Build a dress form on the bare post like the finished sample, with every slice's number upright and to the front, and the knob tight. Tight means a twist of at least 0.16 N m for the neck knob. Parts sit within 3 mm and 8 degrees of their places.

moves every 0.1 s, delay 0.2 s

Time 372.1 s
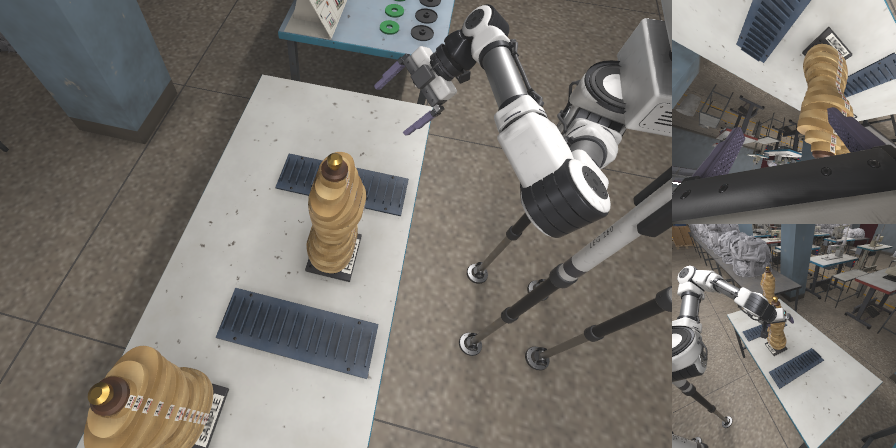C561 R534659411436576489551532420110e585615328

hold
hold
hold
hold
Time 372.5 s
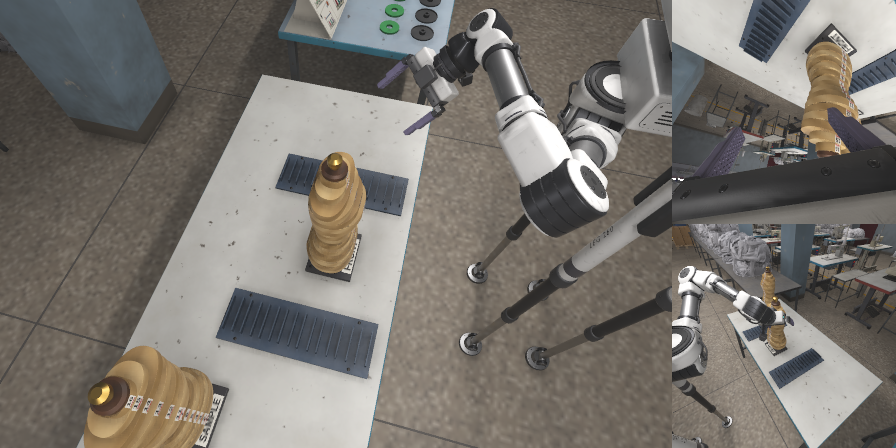C561 R534659412434574491548532418110e585615328

hold
hold
hold
hold
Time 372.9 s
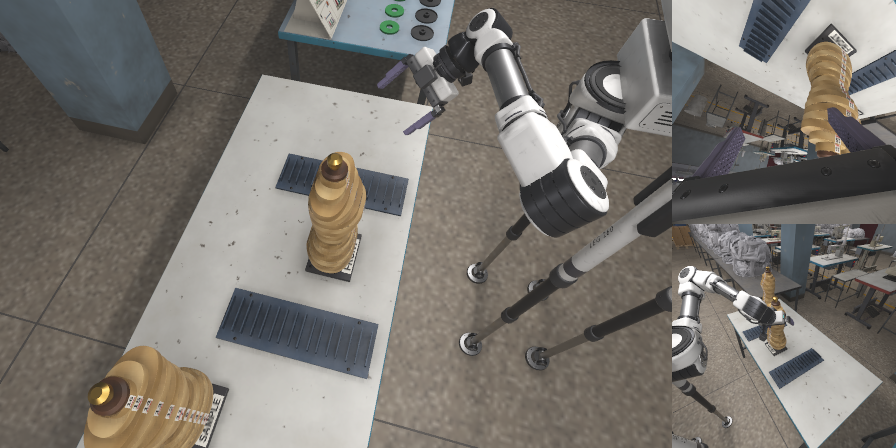C561 R534659412434575491548532418110e585615328

hold
hold
hold
hold
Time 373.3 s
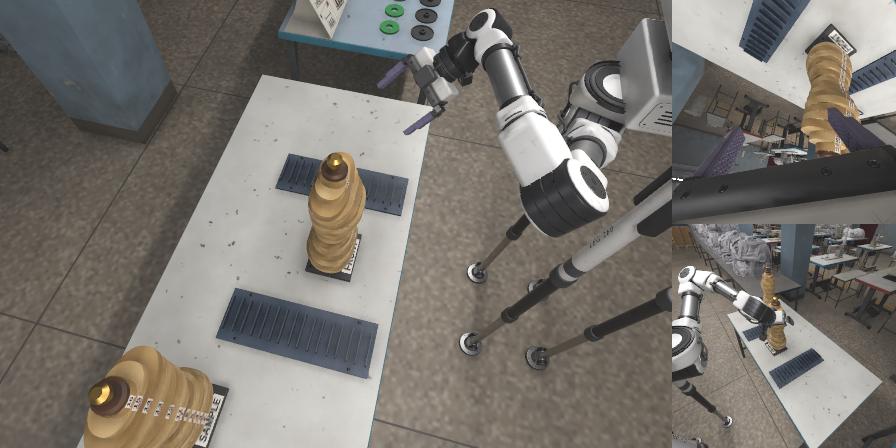C561 R534659412434575491548532418110e585615328

done
